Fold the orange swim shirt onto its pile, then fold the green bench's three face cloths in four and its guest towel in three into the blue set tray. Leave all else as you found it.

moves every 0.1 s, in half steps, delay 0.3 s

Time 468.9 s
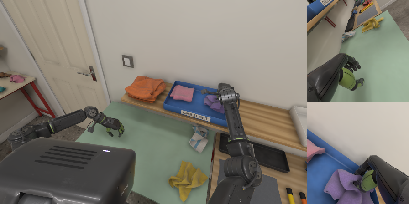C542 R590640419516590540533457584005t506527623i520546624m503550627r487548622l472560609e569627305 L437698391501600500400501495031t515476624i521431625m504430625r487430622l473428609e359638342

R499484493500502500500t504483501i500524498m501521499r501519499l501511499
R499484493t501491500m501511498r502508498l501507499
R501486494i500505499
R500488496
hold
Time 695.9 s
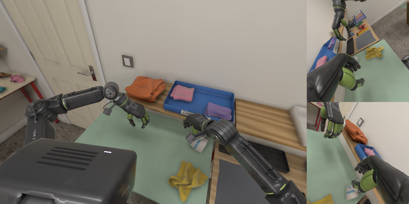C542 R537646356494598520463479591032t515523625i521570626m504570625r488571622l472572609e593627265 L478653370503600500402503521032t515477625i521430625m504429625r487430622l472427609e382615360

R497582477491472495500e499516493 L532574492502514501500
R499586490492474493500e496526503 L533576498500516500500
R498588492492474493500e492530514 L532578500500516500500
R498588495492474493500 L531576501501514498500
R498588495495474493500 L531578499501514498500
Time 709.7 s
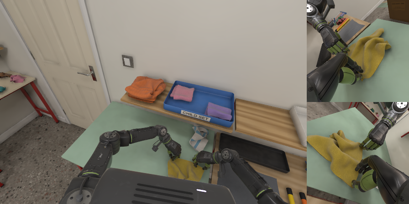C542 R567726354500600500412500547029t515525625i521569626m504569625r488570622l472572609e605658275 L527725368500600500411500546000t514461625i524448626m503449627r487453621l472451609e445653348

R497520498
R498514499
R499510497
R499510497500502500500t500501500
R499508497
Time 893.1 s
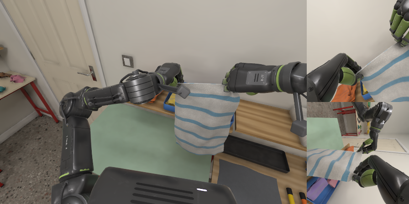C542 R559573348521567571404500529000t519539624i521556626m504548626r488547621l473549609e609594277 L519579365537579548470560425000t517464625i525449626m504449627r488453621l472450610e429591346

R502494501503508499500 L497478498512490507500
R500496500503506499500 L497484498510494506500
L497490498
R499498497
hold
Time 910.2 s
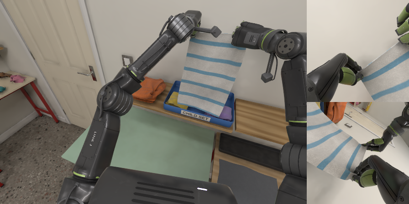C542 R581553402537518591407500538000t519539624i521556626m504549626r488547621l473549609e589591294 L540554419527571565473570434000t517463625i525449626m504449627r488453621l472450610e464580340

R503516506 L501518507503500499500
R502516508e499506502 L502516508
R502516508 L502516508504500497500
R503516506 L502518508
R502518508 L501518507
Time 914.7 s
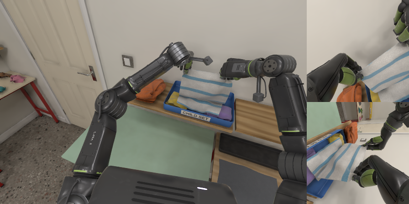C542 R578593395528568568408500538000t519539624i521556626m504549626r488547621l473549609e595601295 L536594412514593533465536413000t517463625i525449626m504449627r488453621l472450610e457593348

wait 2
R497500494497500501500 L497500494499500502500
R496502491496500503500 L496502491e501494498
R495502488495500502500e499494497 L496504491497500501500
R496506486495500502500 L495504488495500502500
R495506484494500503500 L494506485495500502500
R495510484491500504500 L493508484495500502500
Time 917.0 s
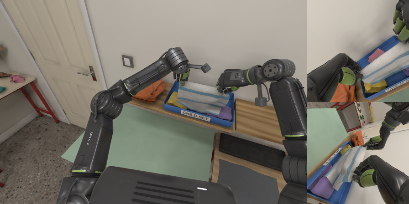C542 R574603383520585549407500538000t519539624i521556626m504548626r488547621l473549609e598603293 L532604400506599516463517409000t517463625i525449626m504449627r488453621l472450610e453595349

R496504491497500501500 L495502493497500501500
L498500495
hold
hold
hold
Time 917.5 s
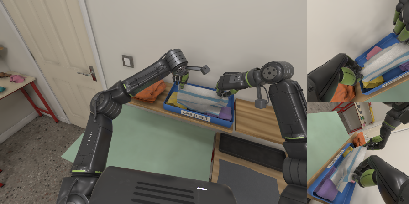C542 R573605381519587546407500538000t519539624i521556626m504548626r488547621l473549609e599605293 L531606398505599513463514408000t517463625i525449626m504449627r488453621l472450610e452595350

R499500497 L497500496
R497504496 L497504496499500502500
R498510495 L496510495
R498514495497500501500 L496514495497500501500
R498516495 L496516495497500501500
R497518494 L496516495497500501500
R499518497 L497516498497500501500
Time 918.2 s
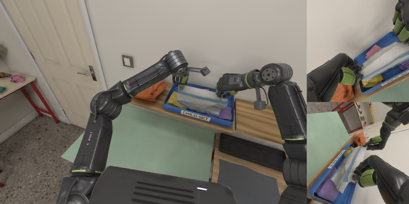C542 R573608380518587545407500538000t519539624i521556626m504548626r488547621l473549609e600606292 L530609398504599511462512408000t517463625i525449626m504449627r488453621l472450610e452596350

R502516501 L500516500
R503516504 L503516504
R503512506 L502514508
R504506509503500499500 L503506511503500499500
R505500512505500498500 L504500514
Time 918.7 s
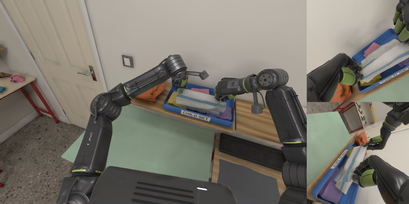C542 R573613381518587545407500538000t519539624i521556626m504548626r488547621l473549609e601610292 L531614398504599510462510408000t517463625i525449626m504449627r488453621l472450610e451599351

R506498515506500497500 L506498515503500499500
R506498515506500497500 L505498516503500499500
R506498515506500497500 L505498516504500497500
R507498516506500497500 L505498516504500497500
R507500516506500497500 L505498516e513496498
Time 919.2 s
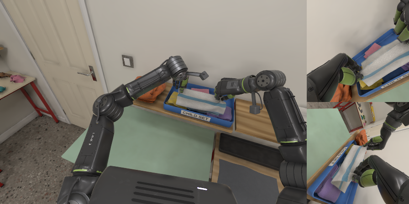C542 R574614385520585549407500537000t519539624i521556626m504548626r488547621l473549609e600610293 L532615402504599512462512408000t517463625i525449626m504449627r488453621l472450610e453600351

R506500515508500498500 L506500515504500500500
R506500515 L506500515505500498500
R506502515505500498500 L506502515
R506504515506500497500 L505502516503500499500
R506506515506502497500 L505504516503500499500
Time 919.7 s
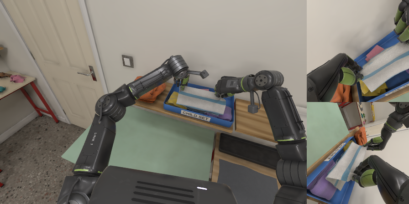C542 R577614391522582554407500537000t519539624i521556626m504548626r488547621l473549609e598611294 L535615408506599515463516409000t517463625i525449626m504449627r488453621l472450610e456600351

R506504515506500497500e495500502 L506504515504500497500
R506504515508500498500 L506504515
R507502513508500498500 L505504516503500499500
R506504515506500497500 L506502515503500499500
R506504515505500498500 L504502514503500499500
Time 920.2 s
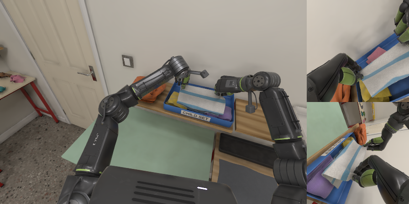C542 R579616396524577559407500538000t519539624i521556626m504548626r488547621l473549609e597611295 L537617413507598517463518409000t517463625i525449626m504449627r488453621l472450610e459601351

R504504514505500498500 L504504514504500497500
R503506511505500498500 L504508514
R503510511505500498500 L504510514504500500500
R505512512504500497500 L505512512504500500500
R506512510504500497500 L504512509504500497500
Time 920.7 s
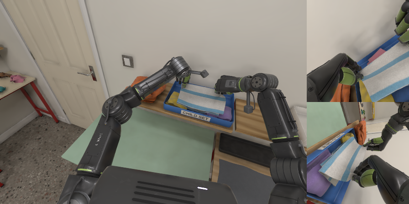C542 R581618400525574562407500538000t519539624i521556626m504549626r488547621l473549609e596612296 L539619418508598519463521410000t517463625i525449626m504449627r488453621l472450610e462602350

R504512509505502498500 L501510510504500497500
R504512509505502498500 L501510510
R504510509504500497500 L504510509503500499500
R502508508504500497500 L502510508504500497500
R502506505 L501508507
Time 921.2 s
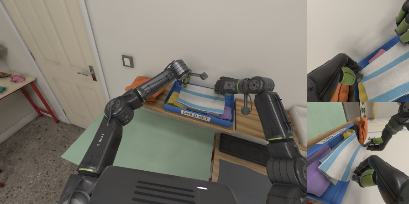C542 R582621404527571565408500538000t519539624i521556626m504549626r488547621l473549609e595615297 L540622421509597522463524410000t517463625i525449626m504449627r488453621l472450610e463604351

R501504503503500499500 L500504504
hold
L497498496502500501500
hold
R497498496
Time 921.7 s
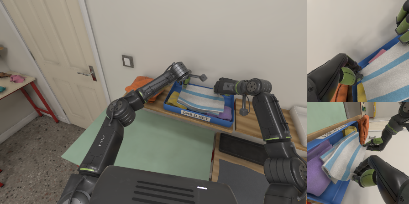C542 R583623406527570567407500538000t519539624i521556626m504549626r488547621l473549609e594616298 L541624423510597524463526411000t517463625i525449626m504449627r488453621l472450610e464606351

hold
R498502499 L500500500
R502506501503500499500 L502504501501500498500
R503510504 L501510503
R503512504504500497500 L500512504501500498500
R500514504 L502514505503500499500
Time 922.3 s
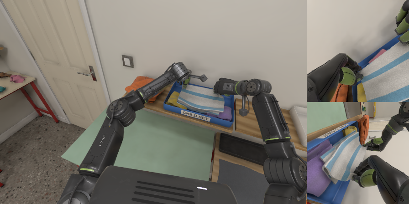C542 R583624406527569567407500538000t519539624i521556626m504549626r488547621l473549609e594617298 L541625424510597524463526411000t517463625i525449626m504449627r488453621l472450610e464606351

R502516505503500499500 L502514505503500499500
R502514505503500499500 L501514503503500499500
R501514503504500497500 L501514503
R500510500 L499512502501500498500
R500508500503500499500 L499508502501500498500
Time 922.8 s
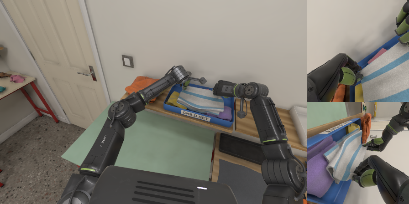C542 R584629409528567569407500538000t519539624i521556626m504549626r488547621l473549609e594619298 L542629426511596526463528411000t517463625i525449626m504449627r488453621l472450610e465609351

L498504499
R499500497
hold
hold
hold
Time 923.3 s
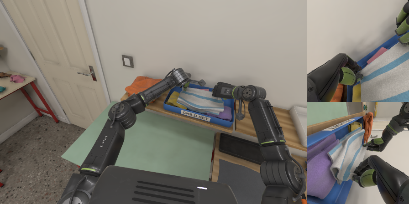C542 R584630409528566570407500538000t519539624i521556626m504549626r488547621l473549609e594621298 L542631427511596527464529411000t517463625i525449626m504449627r488453621l472450610e465610351

hold
R500498496t499518493i499488496m500495497r499502501l499502500 L500498500t500479492i495513495m500506496r499498501l500499500
R502500497t497505497i499498498m500505499r499510501l499507501 L501498503t499492496i497502498m500496498r499490501l499493500
R504502497t496491500i500510500m500513500r500515501l499519501 L500498504502500501500t498507499i498488501m500485499r500484501l499483500
Rt496485500i500513499m501516500r500516500l500521500 L498498503t499512500i499482500m501487500r500484500l500481500
R499498497t497483500i500513499m501513499r501510499l501514499 L499500502t499514500i499481498m500487500r501490499
Rt499491501i500506500m500510500r500508499l501506499 L499498497501500498500t500508500i499490498m500493500r500492499l501493499
Rt500498500m500505500r500506500 Lt500502500
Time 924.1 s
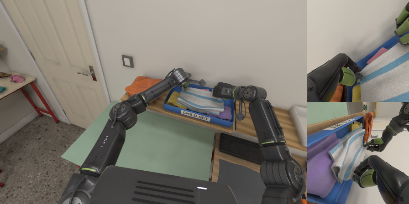C542 R585631410529566570407500538014t516532624i521564626m504560626r487561622l471566610e594621298 L543631428511596527464529412015t515468624i522440627m504438625r487438622l471436610e466610351

R497498496r500504500 Ll501498500
Ri500499500 Li500501501
hold
hold
hold
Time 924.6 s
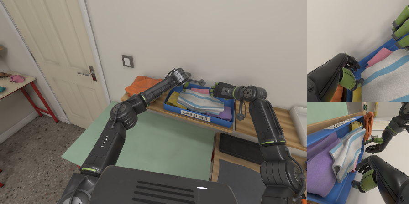C542 R585631410529566570407500538030t515524624i521569625m504569625r488570621l472572609e594621298 L543632429511595527464530412030t515476625i521431626m504431625r487430621l473428609e466610351

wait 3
R497496496
hold
hold
R498498495
hold
R498492495499502502500 L498492495
R498482495499504502500 L497482494499504502500
R499466493497508501500 L497470494499506502500
R500454488495510502500 L496458491497508501500
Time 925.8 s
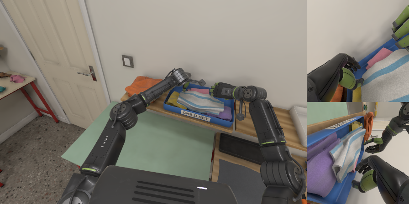C542 R585631409529566569408500538030t515524624i521569625m504569625r488570621l472572609e594621298 L543631428511596527464530412030t515476625i521431626m504431625r487430621l473428609e466610351

R499450486493514505500 L492454486497510501500e503472495
R499454481491518509500 L490456481497514501500
R498462476490522513500 L487464479497516501500
R498470474489524515500e505478491 L486470476497516501500
R498476474489524515500e506474494 L487474474500516500500
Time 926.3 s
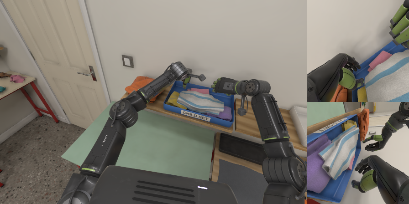C542 R586621407533570564412499547030t515524624i521569625m504569625r488570621l472572609e593614298 L542622427512596525457528414030t515476625i521431626m504431625r487430621l473428609e465605350

R498474474491524516500e506476494 L487474474500516500500
R499474472490526517500e501482498 L485474473497516501500
R499474472489526516500 L487474474497516501500
R497476473489524515500 L488476473499516502500
R498474474489524515500 L487474474499516502500
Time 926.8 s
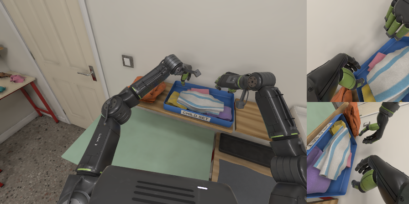C542 R586614400534581547427492568030t515524624i521569625m504569625r488570621l472572609e596608296 L539614420515597521443526422030t515476625i521431626m504431625r487430621l473428609e458603351

R498476474491524516500 L487476474497516501500
R500478475492522514500 L488478477498516499500
R500482479491518511500 L490480481500512500500
R500486484493512508500 L493486484499508502500
R499490490497508505500 L495490488499506502500
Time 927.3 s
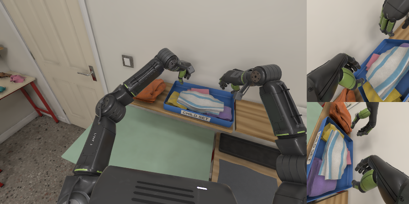C542 R585608393531589532445489583030t515524624i521569625m504569625r488570621l472572609e596604294 L535608414517597518432525431030t515476625i521431626m504431625r487430621l473428609e453602351

hold
hold
hold
hold
hold
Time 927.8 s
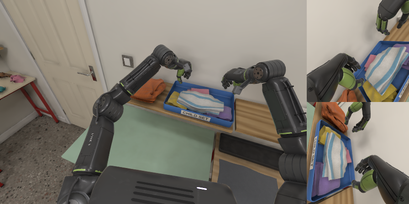C542 R585606391529592528451489587030t515524624i521569625m504569625r488570621l472572609e596602294 L535606412517597517429524434030t515476625i521431626m504431625r487430621l473428609e452601351

R498498495 L502498497
hold
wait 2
R495498481502500501500t500494500i500506500m500506500r500506500l500506500 L489496482501494498500t500505500i500495500m500495500r500495500l500495500
R489496462503500502500t500482500i500518500m500518500r500517500l500518500 L476494466504486497500t500517500i500483500m500485500r500487501l500484500
R484494443505502503500t500473501i500529500m500528500r500528500l499522498 L464494450507480495500t500528500i500472500m500477501r500477501l500477497
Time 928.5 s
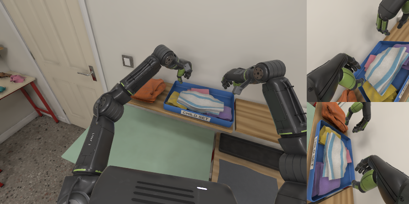C542 R585606391529592528451489587030t515524624i521569625m504569625r488570621l472572609e596602294 L535606412517597517429524434030t515476625i521431626m504431625r487430621l473428609e453601351

R477492430506502506500t500477500r500522500l501516496 L459494438507476495500t500524500i500478500m500481501l500482496e437502497
R476494425506502506500t500486499r500513499l500510496e544514458 L456494434506474494500i500487499m500484499r500483499l500490496e438496493
R477494426504500505500e540510458 L456492434507472495500l500495498
R479494427504500505500e537512459 L455494436507472495500
R478496428506502506500m500501500l500502499e532514463 L457496437506474497500m500499500
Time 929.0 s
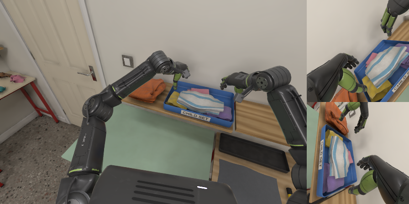C542 R580606376526591532453483586087t515496625i521599626m504598625r488598622l473595607e607607285 L526605400518595525443531424086t515505625i521403626m504405626r487405622l472403606e437602351

R478494428506502506500e528508463 L457492437506474497500
R480496429504502505500 L459494438505474496500
R481494439504500505500 L466494447505478496500
R484494455503500502500 L472494459504482497500
R492498477 L485498478
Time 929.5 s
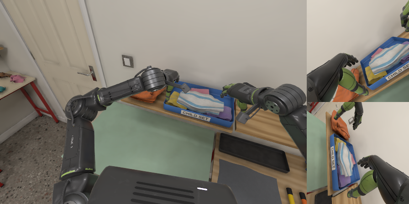C542 R574605358523590537455476586090t515494624i521599626m504599625r488600621l472599605e616609273 L514604384515592536466539415090t515506625i521401625m504401625r487400622l472401605e427600348

hold
R500498500499500502500
hold
hold
hold
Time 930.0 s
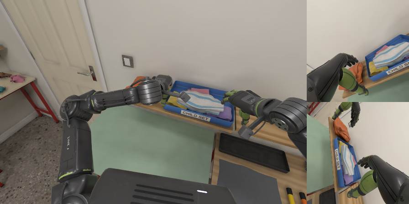C542 R572604352522589539455474586090t515494624i521599626m504599625r488600621l472599605e618610270 L510604379513591539473541413090t515506625i521401625m504401625r487400622l472401605e426598348

hold
hold
hold
hold
hold
